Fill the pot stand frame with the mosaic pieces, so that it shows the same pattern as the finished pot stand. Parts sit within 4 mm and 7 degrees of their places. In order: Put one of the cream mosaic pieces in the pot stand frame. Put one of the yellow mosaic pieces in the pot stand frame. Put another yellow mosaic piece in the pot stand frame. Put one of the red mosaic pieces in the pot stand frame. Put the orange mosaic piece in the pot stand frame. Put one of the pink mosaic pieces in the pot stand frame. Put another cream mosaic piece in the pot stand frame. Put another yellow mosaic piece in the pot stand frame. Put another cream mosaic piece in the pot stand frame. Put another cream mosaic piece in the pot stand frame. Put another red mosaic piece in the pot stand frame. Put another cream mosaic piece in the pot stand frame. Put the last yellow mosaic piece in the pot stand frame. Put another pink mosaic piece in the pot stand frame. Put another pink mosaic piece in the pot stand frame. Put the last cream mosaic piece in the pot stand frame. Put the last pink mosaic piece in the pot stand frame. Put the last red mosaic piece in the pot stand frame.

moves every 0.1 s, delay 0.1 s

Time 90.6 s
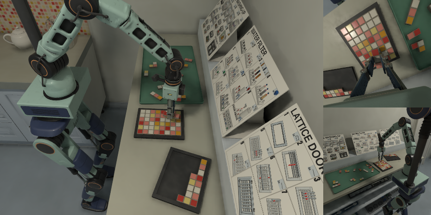C547 R513688416500600499520501598024e447561407

R509500477500482499500
R509499476500483499500
R510500475500483500500
R511501474500482500500
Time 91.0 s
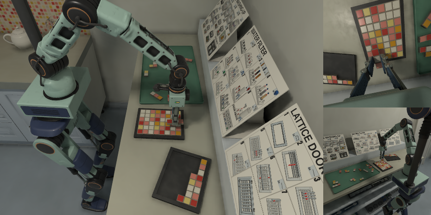C547 R517688406500600500493500600024e448564400

R511501474500482500500
R511501475499483500500
R511501476499483500500
R511502477500483500500
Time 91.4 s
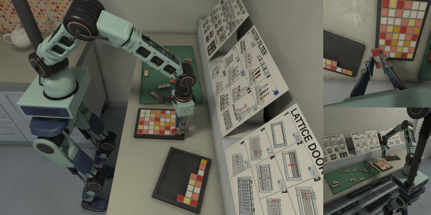C547 R522689396500600499470501595024e449568395

R511502477500483499500
R510503478500482499500
R510503477500482500500
R510504476500483500500
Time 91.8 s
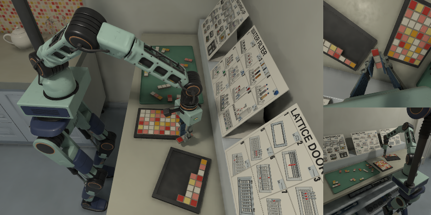C547 R527690385500600500443500582024e451576387

R510503477500483499500
R508503477499483499500
R507503477499483500500
R509504477500482500500
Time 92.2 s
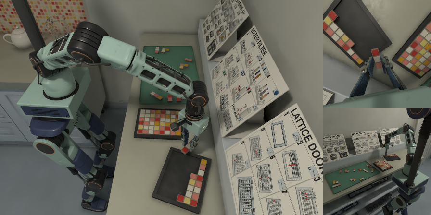C547 R530691376501600500426501567024e451580382

R510505476500483500500
R509506477500484499500e503521488
R508506480499485499500
R507506483499488500500
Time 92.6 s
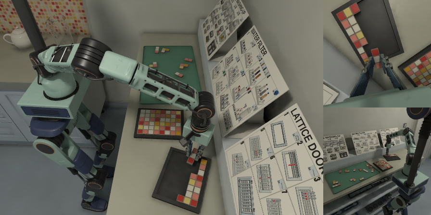C547 R534693366501600500411500545024e453589377

R507506488500491500500
R505508492500494500500
R503508495499497499500
hold
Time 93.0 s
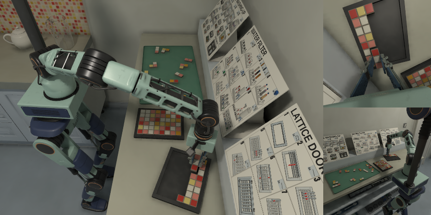C547 R536696361500600500406500534024e455595376

R500501500500499500500
hold
hold
R501500501
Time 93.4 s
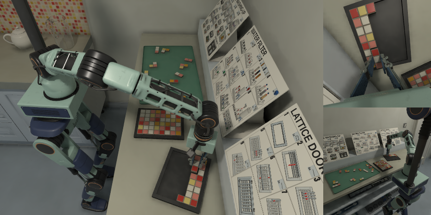C547 R536697360501600500406501533024e455596375

R501501501
R501502500
R501503500
hold
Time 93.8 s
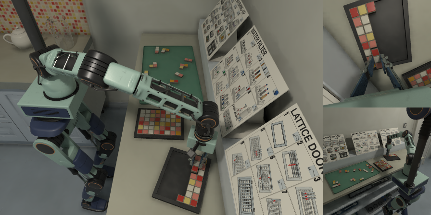C547 R537698360501600500406501533024e456597376

R500502501
R500502501
R500502501
R501502500
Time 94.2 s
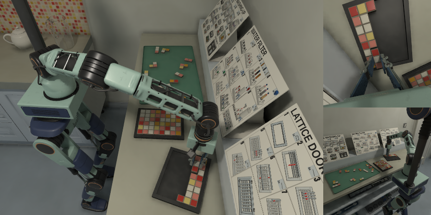C547 R537699361501600500406501533024e456597376

R501501499
R501500498
R501499498
hold
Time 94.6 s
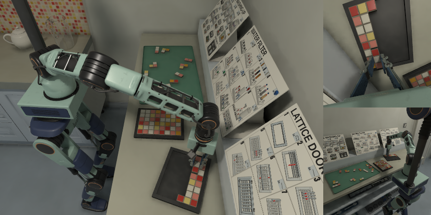C547 R537699360501600500406501533024e456598376

R501500499
hold
hold
hold
R501500500500500500515
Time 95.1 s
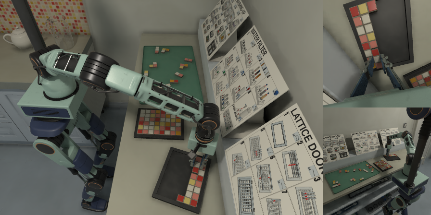C547 R537699360500600500406500533024e456598376

R501500500500500500506
R500500500
hold
hold
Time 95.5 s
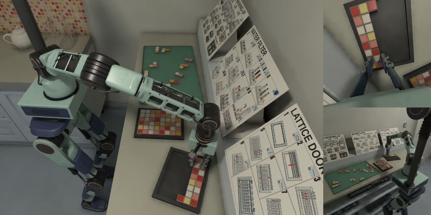C547 R538699360500600500406500533030e457599376

hold
R500499500
R500497500
R500496501
R501495501
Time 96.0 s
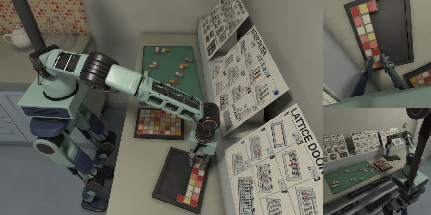C547 R537698360501600500406501533030e456598376

R501494500
R500492501
R499489507
R498487516500501500503
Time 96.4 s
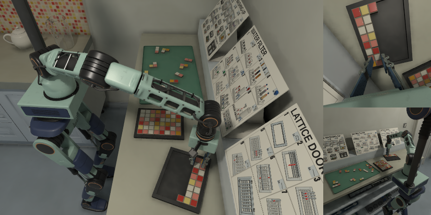C547 R538695361501600500406501533030e456596377

R498487528500502500500
R498488537500502500507
R497490543500502500500e499481511
R496492545500503501503
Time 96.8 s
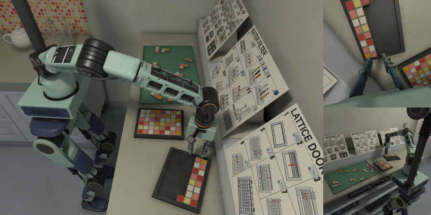C547 R537690371501600500406501535038e455589380

R497494546501503501500
R497495547501502500504
R496496547501502500500
R496497547500503500500
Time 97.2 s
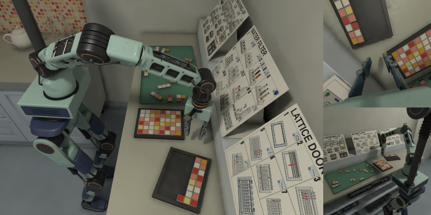C547 R536687391501600500408501539046e455582387

R496498547500503500503
R496498546501503500506
R496498546501503501500e506495517
R497498547500502501503
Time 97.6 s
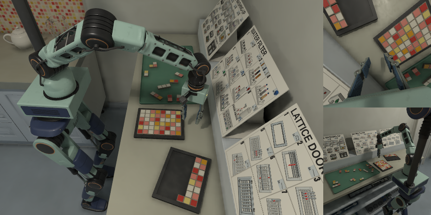C547 R534686414501600500410501544051e458576397

R497499548500502500500
R497499546500503500500
R496500546501503500500
R496500547501502500503
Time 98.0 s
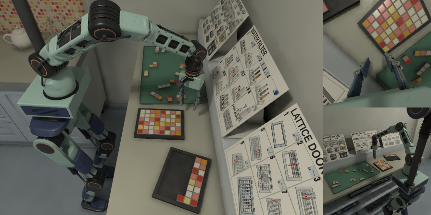C547 R533686432500600499412501547054e460575405

R496500548500502500500
R496500548500503500500e507503523
R496502549500503500500
R496503548501503500500
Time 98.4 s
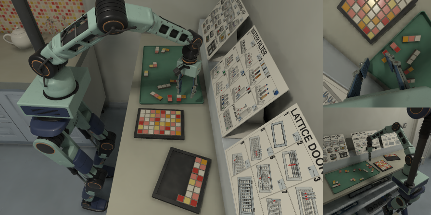C547 R531686454500600499413501550057e463575416

R497503549501502500500
R498503546500502500504
R498503547500503500500
R497504547500503499500
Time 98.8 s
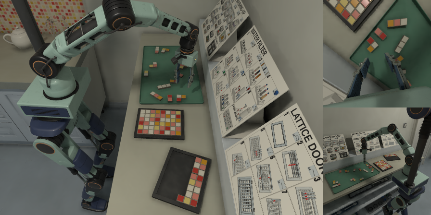C547 R530687474500600500415500553057e467578428

R496505547501502499500
R496504547501502500504e505514527
R496505545500502500497
R496507540500502500500
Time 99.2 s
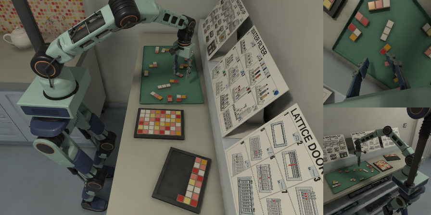C547 R528689498500600500418500557061e469585445

R497508531500502499500
R498510523
R499510515501501500500
R500509507
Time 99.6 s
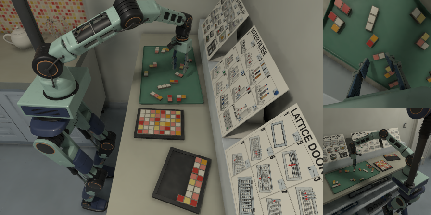C547 R527693510500600499419501559058e470590453

hold
hold
hold
R501504499
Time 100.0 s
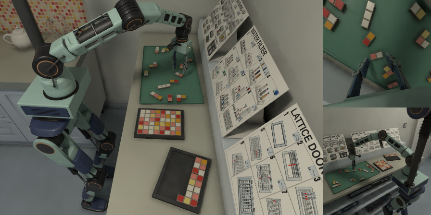C547 R527695511500600500420500559058e471591453

R501508499
R500510499
R500510498
R500510499
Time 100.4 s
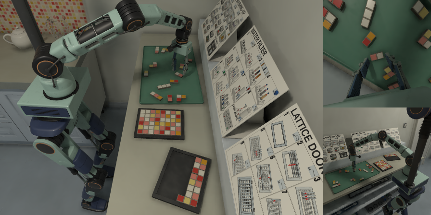C547 R527697511500600500420500559058e471593453

R501509500
R500507501
R500505500
hold
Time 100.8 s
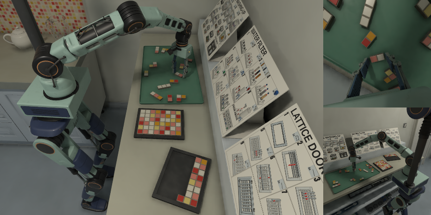C547 R527701511500600500420500559058e472595454

hold
hold
R500500500500500500484
hold
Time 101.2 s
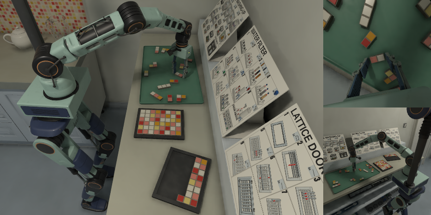C547 R528702511500600500420500559057e472595454

hold
hold
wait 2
R499498500
R499497500
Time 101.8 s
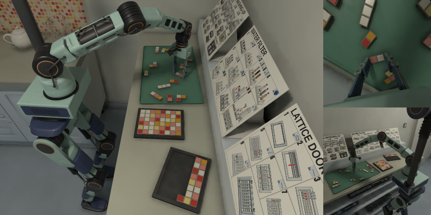C547 R528702511500600500420500559049e472595454

R500496500
R500495500
R500494500
R499493499
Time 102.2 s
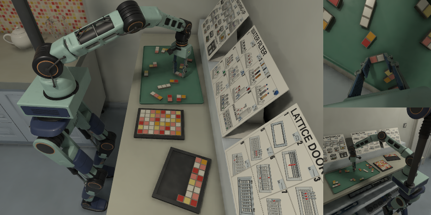C547 R527700511500600500420500559049e472594453

R500490493500502500500
R501487484500504500500
R501486472500506500500e498483478
R501488462500507500500
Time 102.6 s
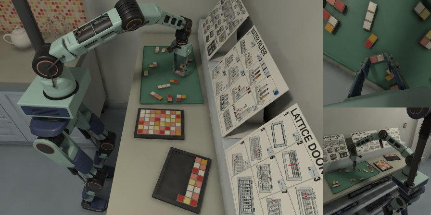C547 R527696507500600500421500562049e470590451

R500490456500509500500
R498492453500510501500
R498494452499510501500
R499496453499510501500
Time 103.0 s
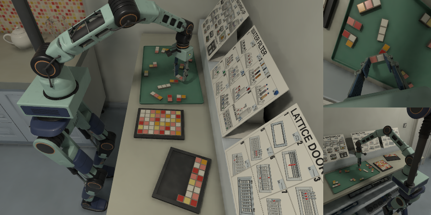C547 R527691489501600500430500571049e468580438

R499497454500510500500
R498497452500510500500e490488472
R497496450500510500500
R497496452500510501500
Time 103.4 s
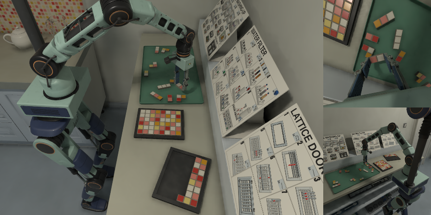C547 R526690466501600500443500582049e462573423

R498496451499510501500
R499498450499510501500
R500499451500510500500
R499500451500510500500
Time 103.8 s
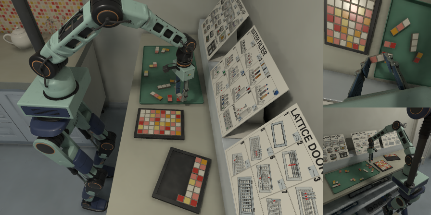C547 R525688447500600500455500589049e459570416

R498500452499510500500
R498500452499510500500e492498478
R497500451500510500500
R496501451500510500500
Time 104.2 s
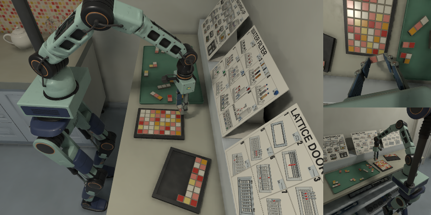C547 R525688426501600499469501595049e455568407

R497501452500510500500
R498501453499510500500
R499502452499510500500
R499502452500511500500
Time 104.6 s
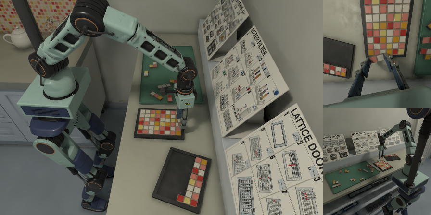C547 R523689405500600500484500599049e451568399

R498502452500510500500
R498501451499510500500
R498502453499510500500
R499504455500510500500e497512480
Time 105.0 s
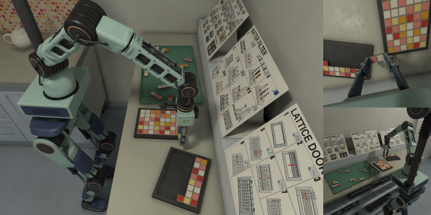C547 R522690381500600499501501600049e449572390

R500504453500510500500
R501504453500510499500
R501504453499510499500
R500505453499510500500
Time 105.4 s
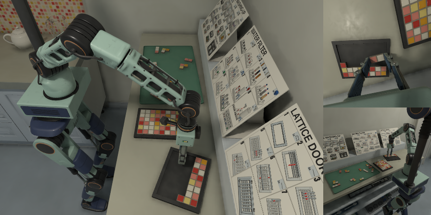C547 R522691360500600500517500599049e449579381

R500505457499509500500
R502505463500508500500
R501506469499507500500
R500508475499505500500
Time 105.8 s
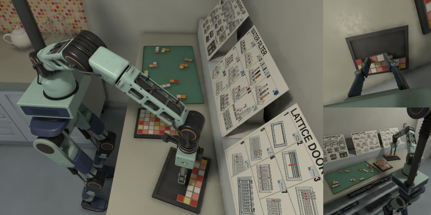C547 R522693344500600500528500596049e450585376

R500508484499503499500
R500508492
R500505497500501500500
hold
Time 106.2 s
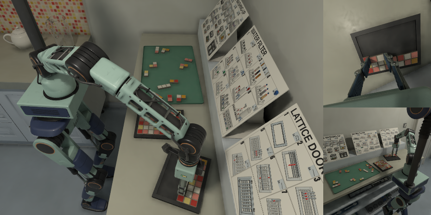C547 R522697337500600499533501594049e451591373

hold
hold
R499500500
R499501500
R499503499
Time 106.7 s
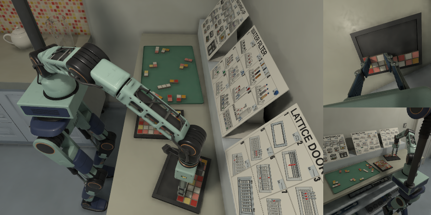C547 R522697336500600499534501594049e451591373

R499504499
R500504500
R500503501
R500502501
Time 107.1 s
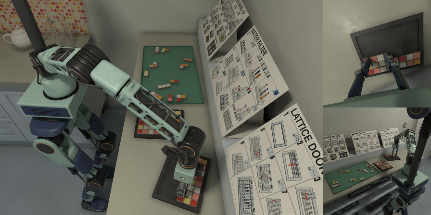C547 R522699336500600499534501594049e451592373

R500502500
R500501499
R500501498
R501501498
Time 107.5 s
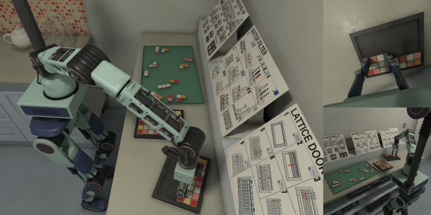C547 R522699336500600499534501594049e451592373

hold
R501501499
hold
hold
R500501499500499500514
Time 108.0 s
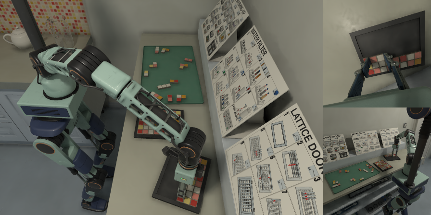C547 R522699336500600499534501594049e452593373

R500501499500499500506
hold
hold
hold
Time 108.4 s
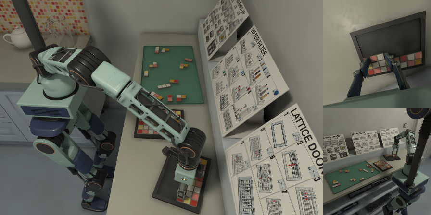C547 R522699335500600499533501594055e452593373

hold
R500499500
R500498500
R500496500
R501494500
R501493500
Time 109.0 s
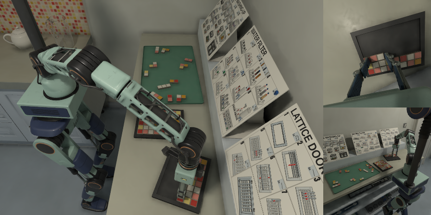C547 R522698335500600499533501594055e451592373

R500492502
R499490509
R499487519500500499500
R499488530e492476509
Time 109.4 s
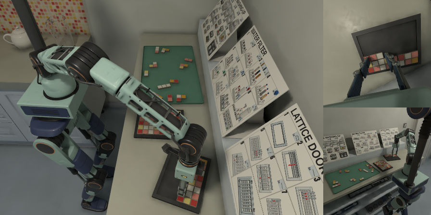C547 R522694338500600499533501594055e450587375

R498489538500500499500
R497491544500500499500
R495493549500499498500
R495495551
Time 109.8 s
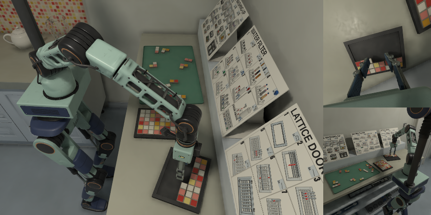C547 R521690352502600499533501594055e448578380

R496498549500500499500
R496499548500500499500
R494498547500499499500
R495496547500499499500
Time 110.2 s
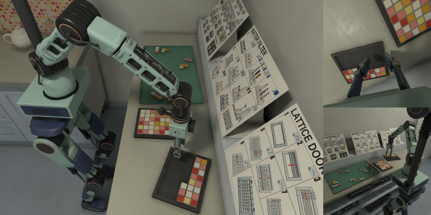C547 R520689375505600498532501595055e446568390

R496496549500499499500
R497497548500499498500e497489521
R497497547
R496498547500500499500
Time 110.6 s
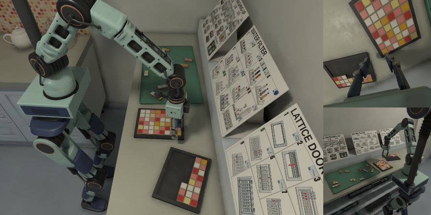C547 R517687398508600497531501595055e445560403

R496498550500500499505
R494499550500499499500
R494499548500499498500
R495498549500499498497
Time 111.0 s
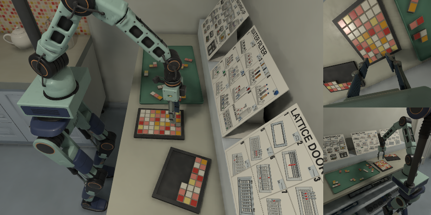C547 R516687417509599496530501595060e445557412

R496498549
R496499548500500499500e501498521
R495500548500500498500
R495499548500499498500
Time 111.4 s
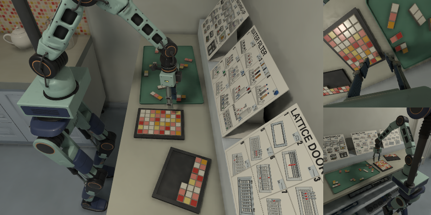C547 R514686438512599495530501595057e445555423

R497499548
R496500548500499499500
R495502548500499498500
R494502549
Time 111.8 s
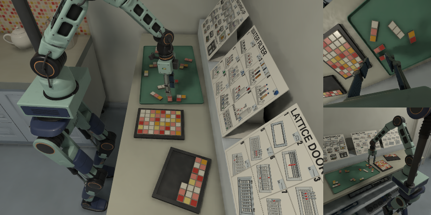C547 R512686459514599495529501596057e446556434

R494502550500500498500
R495501548499500498500
R495500549500499498500
R497500548500499498500e503509523
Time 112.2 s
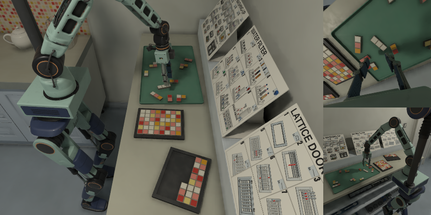C547 R510687483517598494528501596057e446558449

R497502547
R497502550500499498500
R497502552500499498500
R497502550500499498500
